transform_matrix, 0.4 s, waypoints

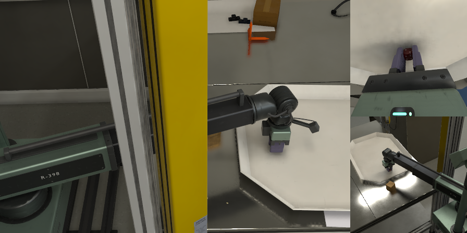R 762 226 803, 0 0 -100, -2 -100 0, 19. Camera 504 -762 1899, -3 72 -70, 100 0 -5
matrix: 1.000 -0.019 -0.002 0.762 -0.019 -1.000 -0.004 0.226 -0.002 0.004 -1.000 0.803; gripper: 0.019

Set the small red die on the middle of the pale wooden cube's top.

matrix: 1.000 -0.018 -0.002 0.762 -0.018 -1.000 -0.004 0.226 -0.002 0.004 -1.000 0.818; gripper: 0.000
